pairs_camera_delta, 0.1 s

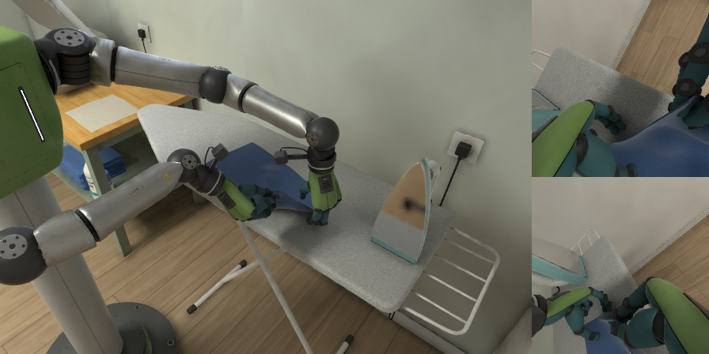R 16 49 894, 75 -9 66, 32 91 -25, 0, tips 14 40 125, 23 48 125, 6 51 126, -10 43 56, -22 42 51. L 107 78 969, -20 39 90, -34 -89 31, 49, tips 15 -15 124, 24 -79 125, 7 -79 125, -10 -40 66, -22 -39 60. Camera 1590, 0 -77 -63

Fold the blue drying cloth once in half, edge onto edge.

R: position x=+0 y=+0 z=+0 rotation rx=-0.1 ry=+0.1 rz=+0.0 thumb thumb_x=+5 thumb_y=+33 thumb_z=-17 index index_x=-4 index_y=-15 index_z=-7 middle middle_x=-1 middle_y=-16 middle_z=-10 ring ring_x=+0 ring_y=+0 ring_z=+0 little little_x=+0 little_y=+0 little_z=+0 | L: position x=-7 y=-13 z=+15 rotation rx=-0.2 ry=-0.2 rz=+0.1 grip=-6 thumb thumb_x=+1 thumb_y=-5 thumb_z=+0 index index_x=+0 index_y=+2 index_z=+0 middle middle_x=+0 middle_y=+2 middle_z=+0 ring ring_x=+0 ring_y=-1 ring_z=-1 little little_x=+0 little_y=+0 little_z=+0
